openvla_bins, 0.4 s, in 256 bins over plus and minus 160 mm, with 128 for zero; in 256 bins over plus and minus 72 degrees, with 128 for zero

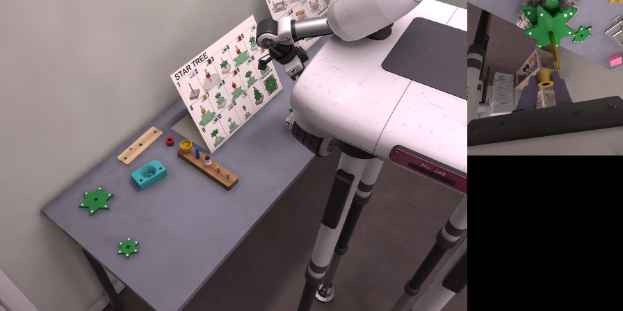R 233 -239 1379, 62 44 65, -13 -76 64, 25. Base. Camera 1948, -1 -64 -77

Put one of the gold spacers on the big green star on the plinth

145 110 134 127 122 122 0 128 128 128
